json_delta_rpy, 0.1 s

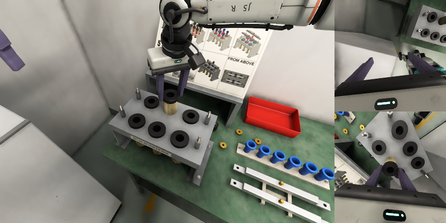R 518 13 250, 14 6 -99, -37 93 0, 57. L 400 389 428, 0 0 -100, 0 -100 0, 128. Base. Head 3 49. Camera 148 4 592, 65 4 -76, 5 -100 0

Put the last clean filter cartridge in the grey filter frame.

{"right": {"position": {"x": 0.2, "y": -0.1, "z": -16.7}, "grip": 0.37}}
